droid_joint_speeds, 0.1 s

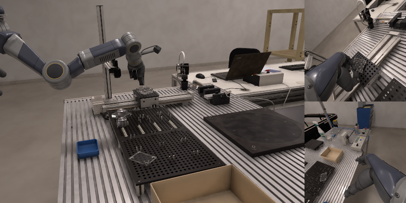R joints -60 77 58 105 -54 -88 25, 553 -74 311, 32 55 -77, 76 -64 -14, 96, tips 15 -12 123, 21 106 124, 4 106 125, -13 107 122, -28 104 102. L joints 16 62 39 53 -69 -88 68, 492 604 124, 6 4 -100, 46 -89 -1, 0, tips 18 -37 106, 19 -54 108, 7 -44 68, -10 -41 61, -22 -40 54. Torso joints 581. Camera 1071 -367 430, -45 83 -32, 88 47 -3

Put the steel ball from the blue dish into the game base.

[0.01, 0.00, 0.01, 0.00, 0.01, 0.00, -0.01, 0.00, 0.000, 0.000, 0.000, 0.000, 0.000, 0.000, 0.000, 0.000, 0.000, 0.000, 0.000, 0.000, 0.000, 0.000, 0.000, 0.24, 0.00, 0.01, -0.32, -0.01, 0.18, 0.28, 1.00, 0.000, 0.000, 0.000, 0.000, 0.000, 0.000, 0.000, 0.000, 0.000, 0.000, 0.000, 0.000, 0.000, 0.000, 0.000, -0.001]
